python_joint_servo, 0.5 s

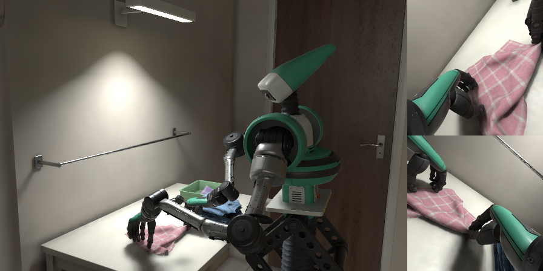R joints 78 3 -116 106 14 -93 123, 386 110 851, 33 8 -94, 95 -5 32, 0, tips 16 41 124, 22 51 126, 7 50 126, -12 47 122, -28 49 109. L joints 1 39 0 108 -128 63 160, 463 291 836, 4 -1 -100, -87 49 -4, 47, tips 15 -16 125, 21 -78 125, 4 -78 126, -13 -78 121, -27 -80 109. Torso joints 295. Base. Camera -242 1321 1414, 42 -90 -15, -91 -42 1
right.servo_j([1.366, 0.050, -2.027, 1.852, 0.242, -1.631, 2.154])
right.gripper.move(0.000)
right.move_thumb(0.016, 0.041, 0.124)
right.move_index(0.022, 0.051, 0.126)
right.move_middle(0.007, 0.050, 0.126)
right.move_ring(-0.012, 0.047, 0.122)
right.move_little(-0.028, 0.049, 0.109)
left.servo_j([0.020, 0.681, -0.003, 1.885, -2.233, 1.107, 2.792])
left.gripper.move(0.047)
left.move_thumb(0.015, -0.016, 0.125)
left.move_index(0.021, -0.078, 0.125)
left.move_middle(0.004, -0.078, 0.126)
left.move_ring(-0.013, -0.078, 0.121)
left.move_little(-0.027, -0.080, 0.109)
torso.move(0.295)
base.move(0.000, 0.000, 0.000)

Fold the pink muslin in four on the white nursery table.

right.servo_j([1.366, 0.049, -2.026, 1.850, 0.243, -1.630, 2.153])
right.move_thumb(0.020, 0.079, 0.102)
right.move_index(0.019, 0.029, 0.114)
right.move_middle(0.005, 0.038, 0.119)
left.servo_j([0.020, 0.678, -0.006, 1.875, -2.234, 1.099, 2.786])
left.gripper.move(0.039)
left.move_thumb(0.015, -0.020, 0.124)
left.move_index(0.021, -0.073, 0.125)
left.move_middle(0.004, -0.073, 0.126)
left.move_ring(-0.013, -0.073, 0.121)
left.move_little(-0.027, -0.076, 0.109)
